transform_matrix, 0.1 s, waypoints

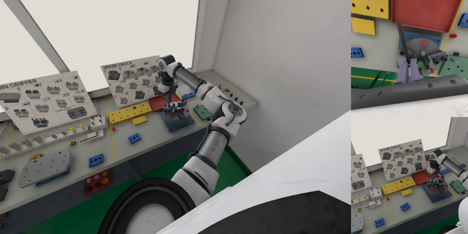R 749 -236 1010, 0 0 -100, 37 -93 0, 7. Base. Head -26 49. Camera 240 -34 1477, 60 -29 -75, -44 -90 0
matrix: 0.929 0.371 -0.003 0.749 0.371 -0.929 0.003 -0.236 -0.001 -0.004 -1.000 1.010; gripper: 0.007
base: 0.000 0.000 0.000
head: -0.450 0.849

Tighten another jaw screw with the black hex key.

matrix: 0.523 0.852 0.003 0.750 0.852 -0.523 0.000 -0.236 0.001 0.003 -1.000 1.011; gripper: 0.000
head: -0.446 0.849
